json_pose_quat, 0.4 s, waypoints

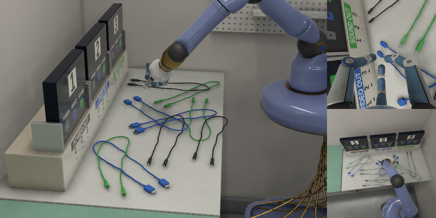R 659 47 910, 50 -52 -69, -41 56 -72, 21, tips 0 -22 145, 14 8 144, -15 9 144. Base. Camera 327 1836 1645, 14 -90 -42, -99 -16 1
{"arm": {"position": [0.659, 0.047, 0.910], "rotation": [0.164, -0.306, 0.868, -0.355], "gripper": 0.021, "thumb": [0.000, -0.022, 0.145], "index": [0.014, 0.008, 0.144], "middle": [-0.015, 0.009, 0.144]}, "base": [0.000, 0.000, 0.000]}

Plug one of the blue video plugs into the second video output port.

{"arm": {"position": [0.709, 0.057, 0.854], "rotation": [0.174, -0.340, 0.823, -0.419], "gripper": 0.033, "thumb": [0.000, -0.025, 0.146], "index": [0.021, 0.012, 0.146], "middle": [-0.022, 0.012, 0.146]}}
